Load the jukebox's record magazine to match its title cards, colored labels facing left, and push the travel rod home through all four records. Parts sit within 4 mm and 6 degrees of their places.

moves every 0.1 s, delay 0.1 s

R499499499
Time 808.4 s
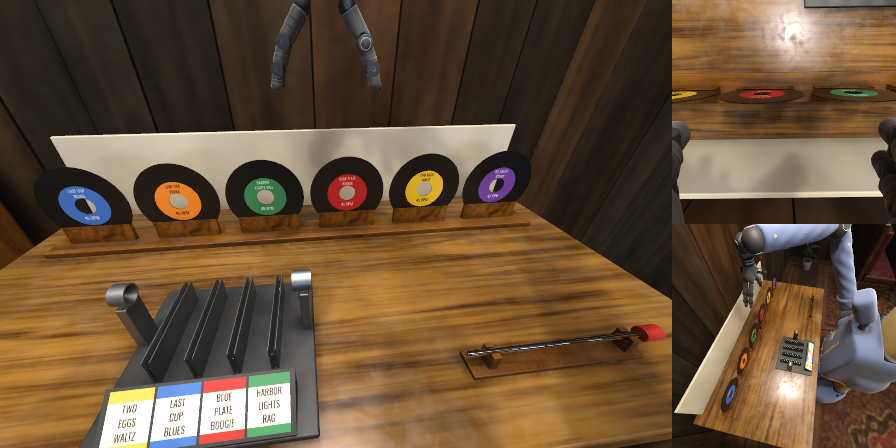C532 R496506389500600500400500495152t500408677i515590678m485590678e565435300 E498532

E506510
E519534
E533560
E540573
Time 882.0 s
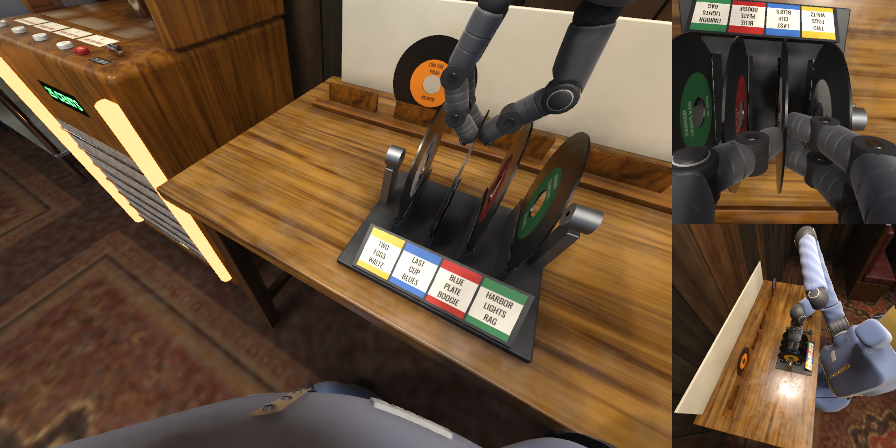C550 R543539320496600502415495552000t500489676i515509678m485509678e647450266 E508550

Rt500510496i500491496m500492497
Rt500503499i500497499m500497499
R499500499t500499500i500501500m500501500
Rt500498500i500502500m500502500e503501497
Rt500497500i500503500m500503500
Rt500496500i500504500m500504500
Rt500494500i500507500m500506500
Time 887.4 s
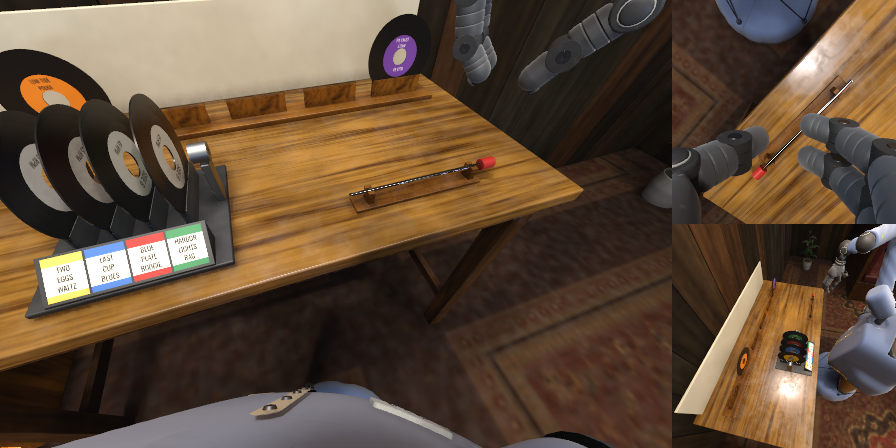C550 R543523320495600502415495552025t500476677i515523678m485523678e643444258 E508550

hold
hold
R500499500500498500500
R502499501500495500500t500499500
R504499503500492499500
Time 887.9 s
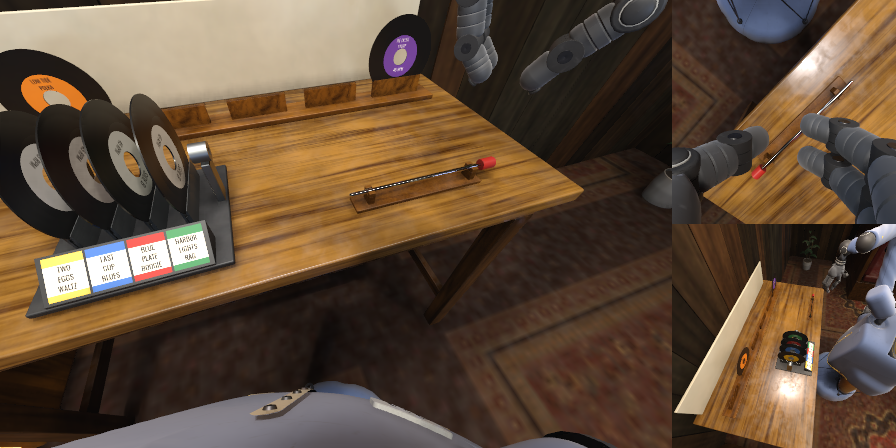C550 R543523320495600502414495550025t500476677i515523678m485523678e643444258 E508550

R505500505500489499500t500499500i500501500m500501500
R507500506501485499500
R509501507501482499500t500499500i500502500m500502500e502501496
R509501507501482499500
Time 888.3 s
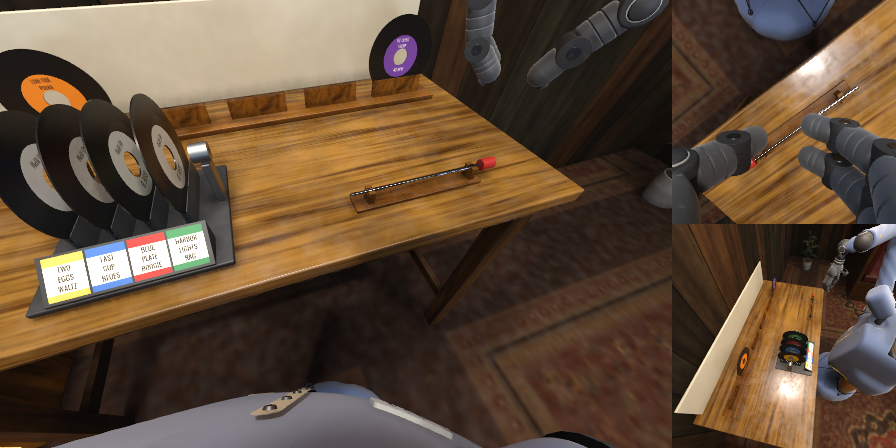C550 R546524322495600502406495534027t500475677i515524678m485524678e643445258 E508550

R509502508500482499500t500499500
R509503508500481498500t500499500
R509504508501481498500t500499500i500501500m500501500e501500498
R508504507501481499500t500499500
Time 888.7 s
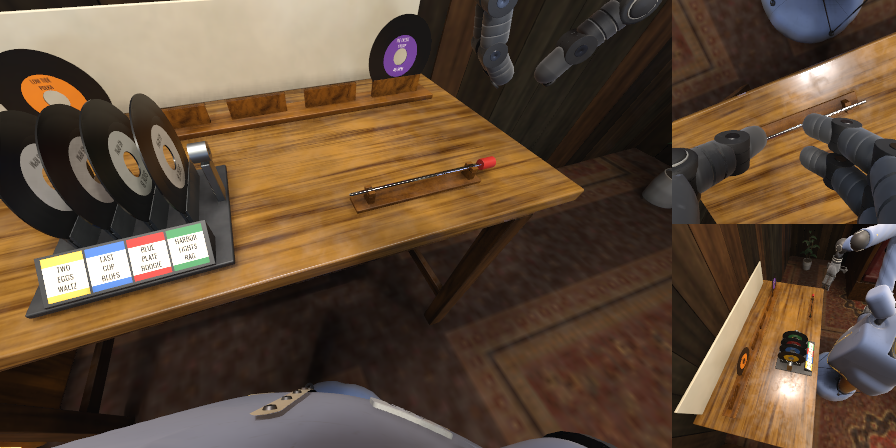C550 R550525326497600501400496507029t500473677i515525678m485525678e643445258 E508550

R508504507501481499500t500499500i500501500m500501500
R508505508501482499500t500499500
R508505509501482499500t500499500i500501500m500501500e501501500
R508506508500481499500t500499500
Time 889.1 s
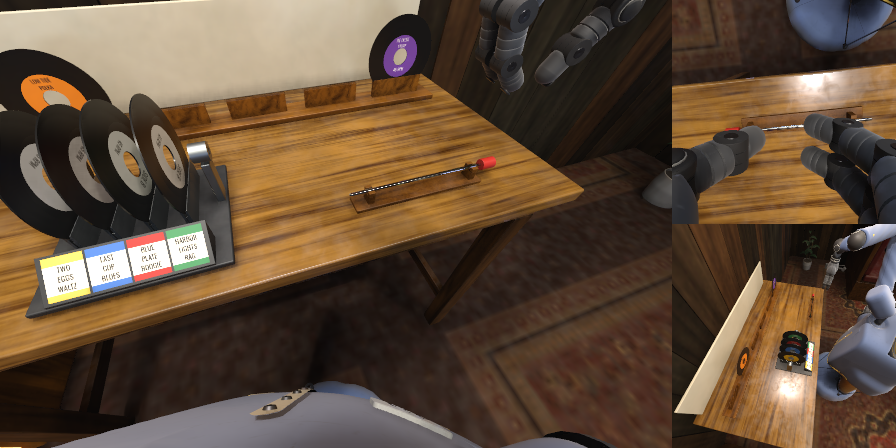C550 R555528330497600501403497477031t500472677i515526679m485526679e644445258 E508550

R508506508500481499500t500499500i500501500m500501500
R508507508501482499500t500499500
R508508508501482499500t500499500i500501500m500501500
R507508508501481499500e501501501
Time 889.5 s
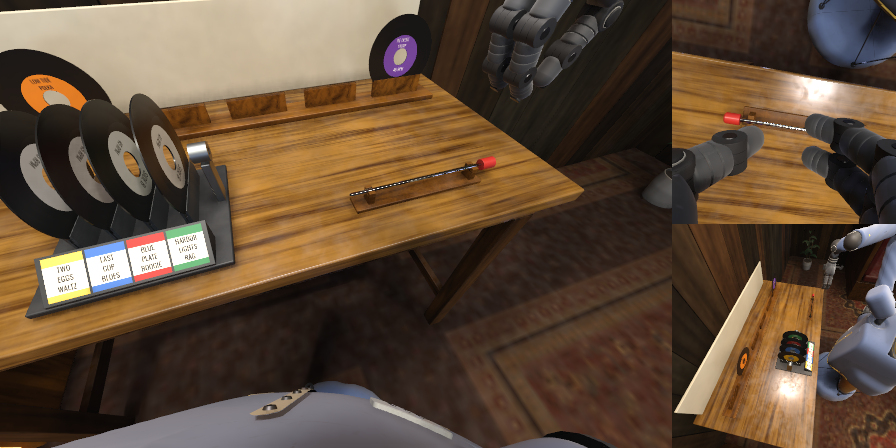C550 R559531334498600500413498451033t500471677i515527679m485527679e645446259 E508550

R507508509501481499500t500499500i500501500m500501500
R506508508501482499500
R507509508500482499500t500499500i500501500m500501500
R507510508500481499500
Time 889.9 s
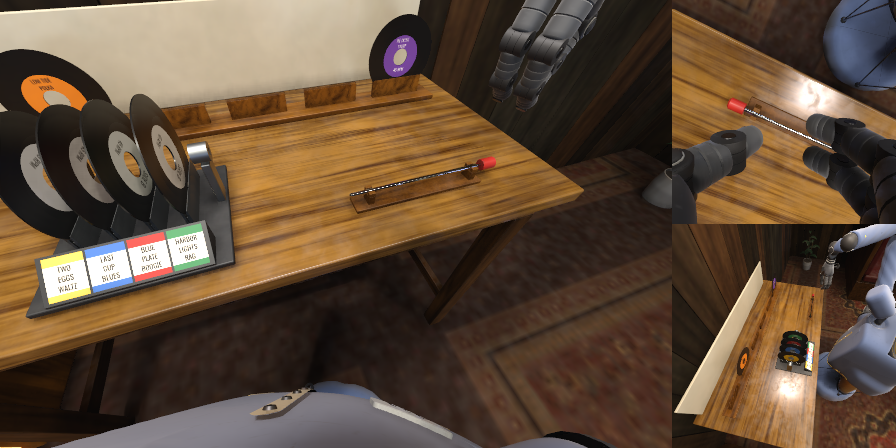C550 R562535338499600500429499430035t500470677i515528679m485528679e645446261 E508550

R507510508501481499500t500499500i500501500m500501500e503503503
R507510508501481499500
R507510508500482499500t500499500i500501500m500501500
R506510509500482500500
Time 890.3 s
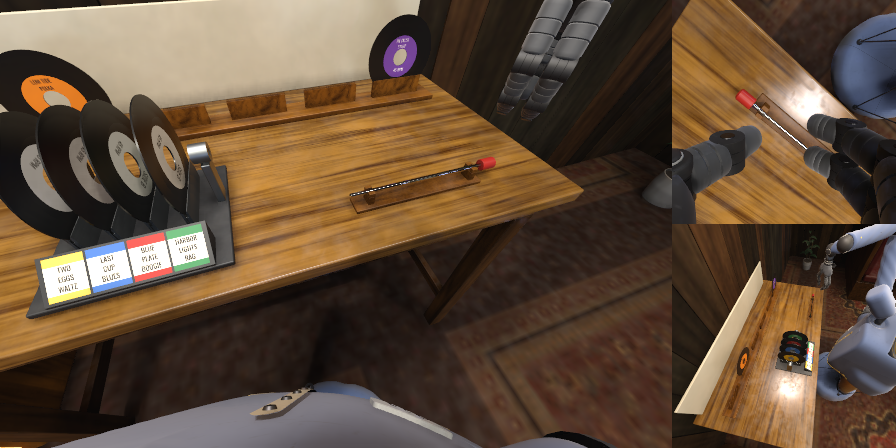C550 R565540341500600500448500415037t500469677i515529679m485529679e645447262 E508550

R505510509501481500500i500501499m500501499e503504503
R506511508501481500500
R505511508501481499500t500499500i500501500m500501500
R506512508500482499500i500501500m500501500
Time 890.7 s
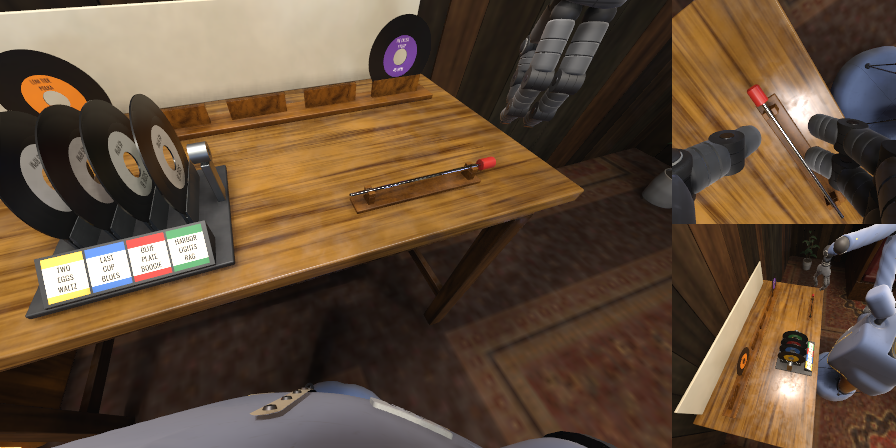C550 R568545345500600500477500403038t500469677i515530678m485530678e646449265 E508550

R506512508500482499500
R505513508500482500500e503505506
R504515509501481500500t500499500i500501500m500501500
R504518509501481500500
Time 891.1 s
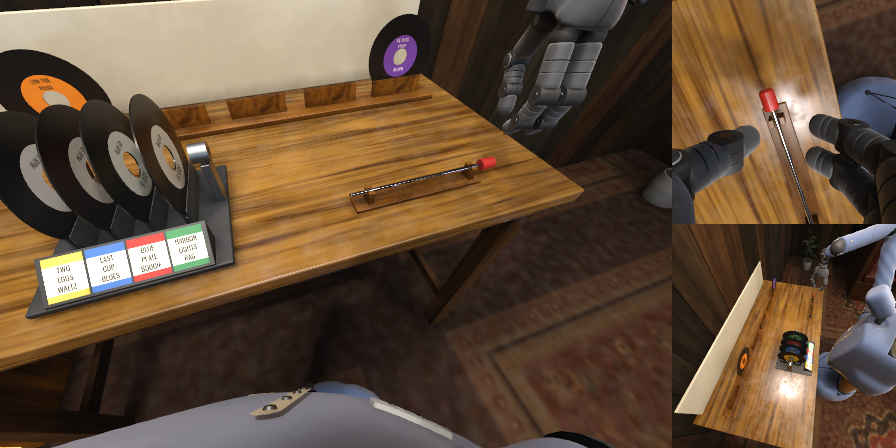C550 R571551349500600500503500400040t500468677i515530678m485530678e646450268 E508550

R504520508501482500500
R504519507500484500500e509514514
R503516506500486500500e512519517
R502511505501490500500
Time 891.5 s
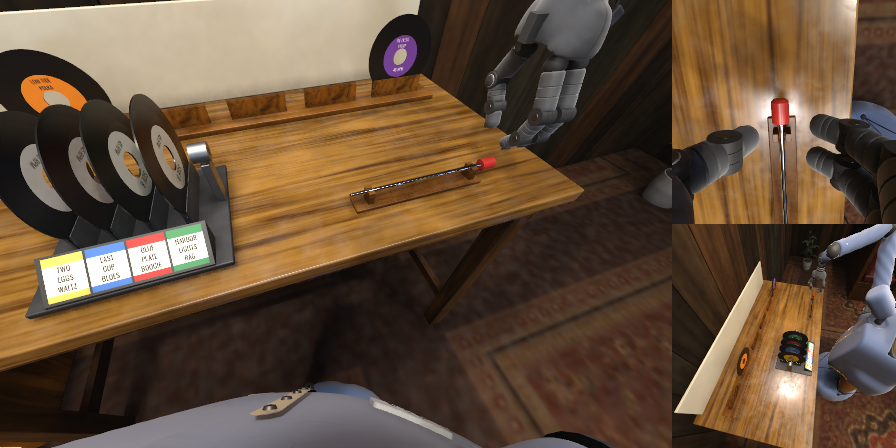C550 R573559352500600499525499403041t500467677i515531678m485531678e648453272 E508550

R501507502501494500500
R500503500
R499500500500499499500
hold
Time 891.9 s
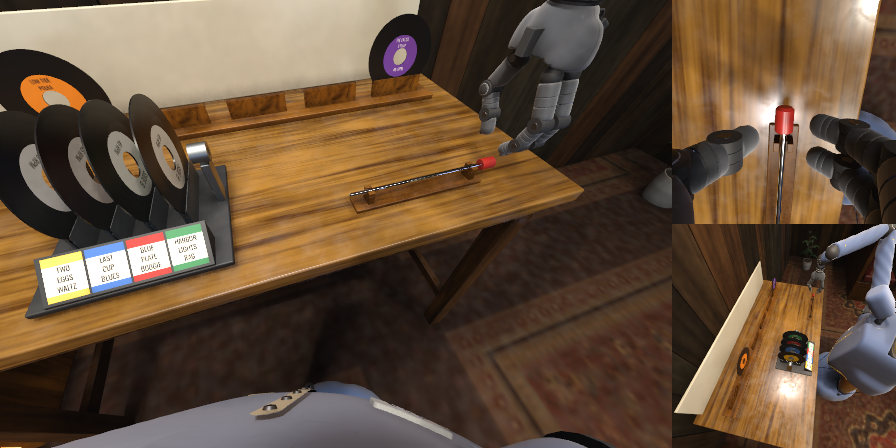C550 R573562354500600500533500405041t500467677i515531678m485531678e650457276 E508550

hold
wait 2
R500499499
R501499499
hold
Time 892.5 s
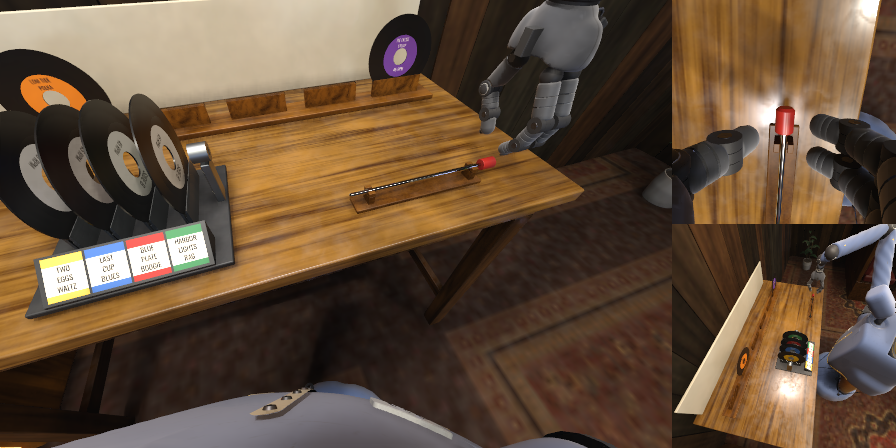C550 R573562354500600500533500405041t500467677i515531678m485531678e650457275 E508550

hold
hold
R496498498
R493499497
R489499496
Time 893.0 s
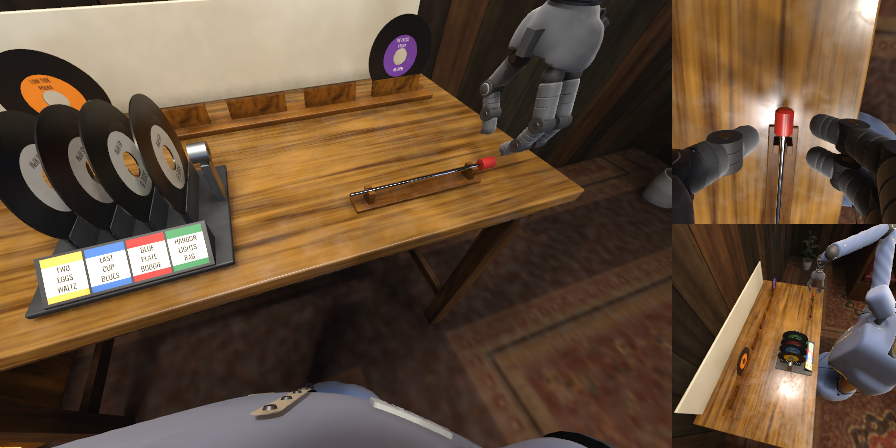C550 R573562353500600500533500405041t500467677i515531678m485531678e649457276 E508550

R486500495
R482500494
R479501493t500502500i500499500m500499500
R478503492500500501500t500501500
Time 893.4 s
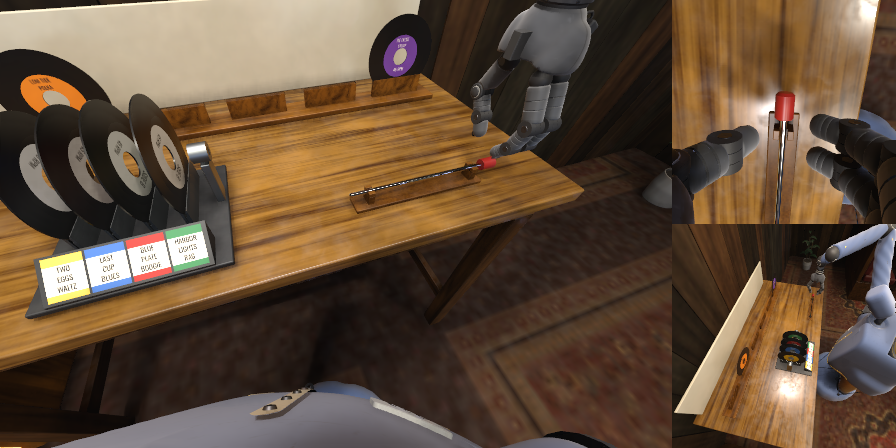C550 R568562352501600500533500405041t500467677i515531678m485531678e648456277 E508550

R478505492
R479508492t500504499i500497500m500497500
R480510493t500504500i500497500m500497500e494501510
R484514494t500504499
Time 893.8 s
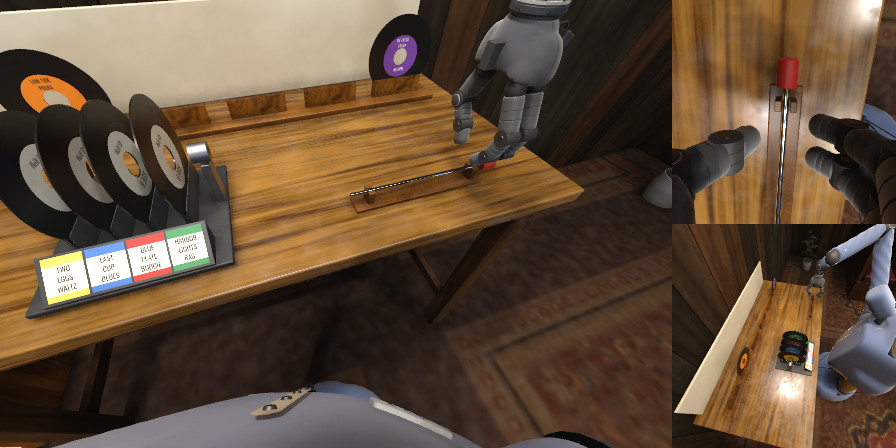C550 R559565349500600500532500405038t500469677i515530678m485530678e645456282 E508550

R488516495t500507498i500495499m500495499
R492517497t500502500i500499500m500499500
R495515498t500505499i500496499m500496499
R497510498t500499501i500499500m500499500
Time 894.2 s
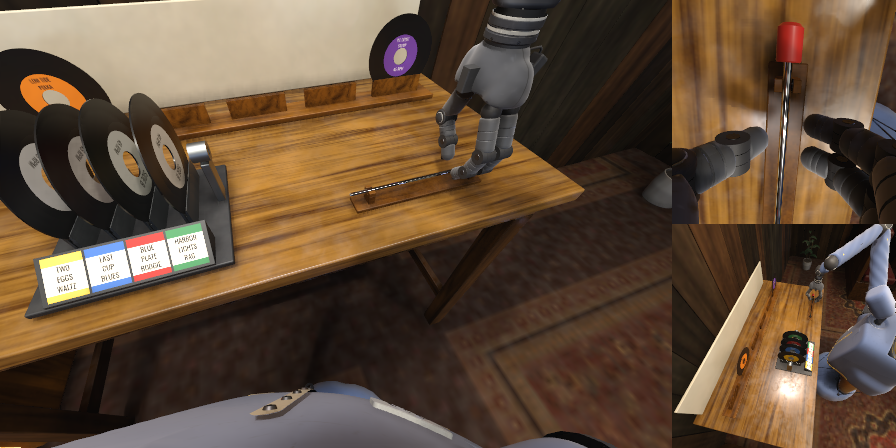C550 R554572347500600500533500405028t500475676i515526678m485526678e643457287 E508550

R498506499t500505499i500495499m500495499
Rt500497501i500500501m500500501
R499500499
hold
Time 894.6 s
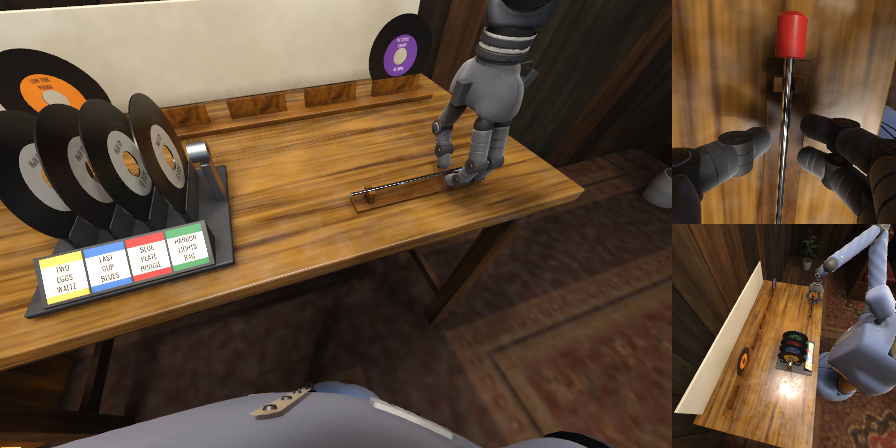C550 R554575347500600500532500405023t500478676i515523677m485523677e643458288 E508550

hold
R499500500
Rt500504500i500495500m500495500
R499500500t500505500
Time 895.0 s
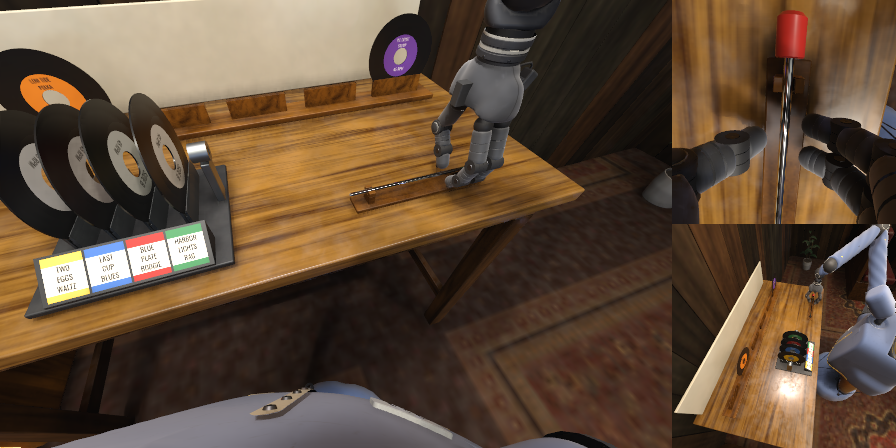C550 R554575347500600500533500405026t500475676i515523678m485523678e643459289 E508550

Ri500494500m500494500
Rt500505500i500494500m500494500
R499499499t500505500i500494500m500494500
Ri500494500m500494500
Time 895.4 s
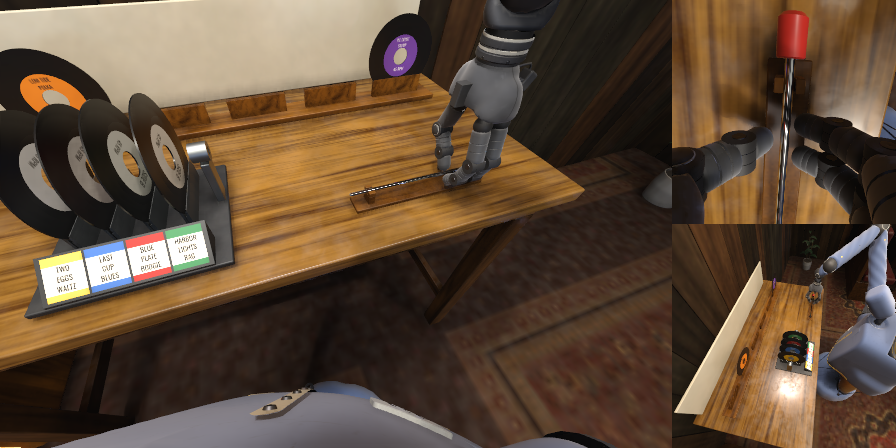C550 R554576347500600500533500405012t500481676i515516678m485516678e643459289 E508550

Rt500505500i500494500m500494500
Rt500504501i500494500m500494500
Rt500505500i500499499m500499499
Rt500504498i500495498m500495498
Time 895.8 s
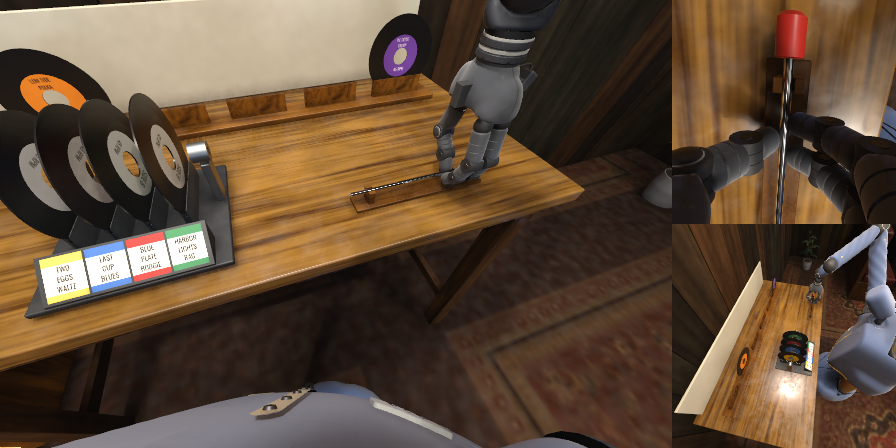C550 R554576347500600500533500405005t500485677i515513679m485513679e643459289 E508550

Rt500513493i500487494m500487494
Rt500521489i500480491m500480491
Rt500523488i500478490m500478490
hold
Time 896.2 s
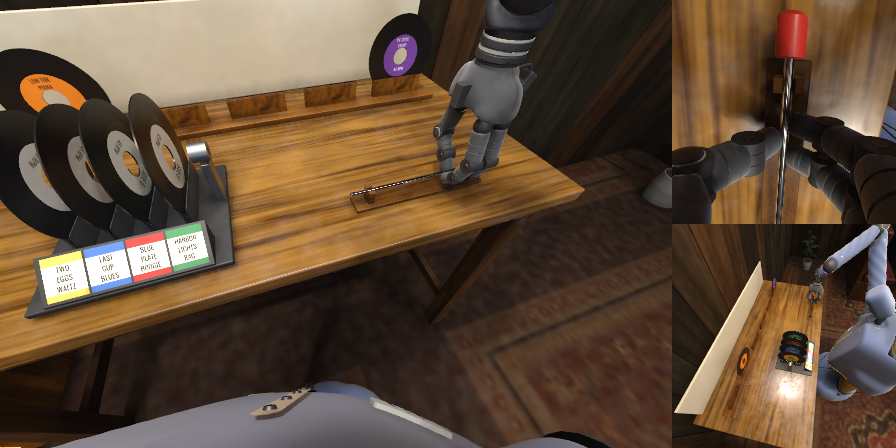C550 R554576347500600500533500405002t500487676i515511678m485511678e643459289 E508550

hold
R499496500
R499494500e499497497
R498492500
R498489499
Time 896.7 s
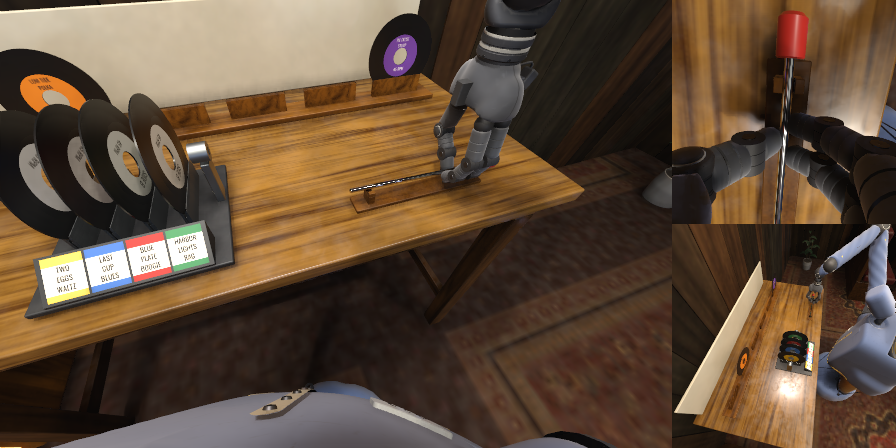C550 R554574347500600500533500405002t500487676i515511678m485511678e643457288 E508550

R499487499
R499486499
R499486500
R499487500
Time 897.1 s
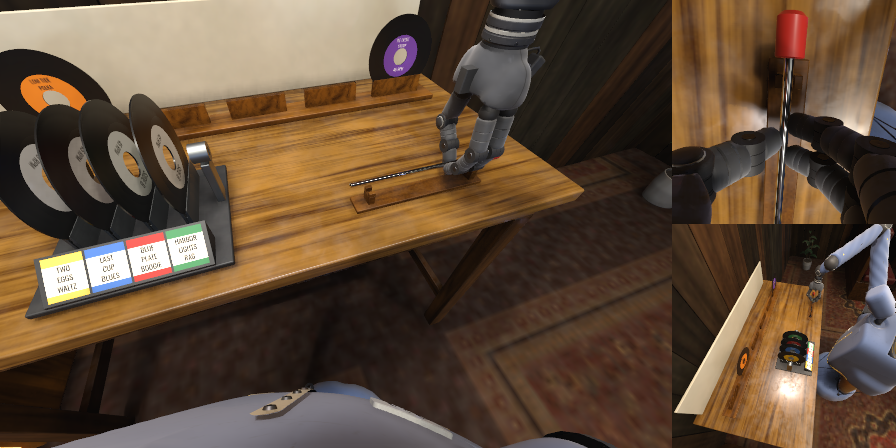C550 R554570347500600500533500405002t500487676i515511678m485511678e643456285 E508550

R499490499
R499494499
hold
hold
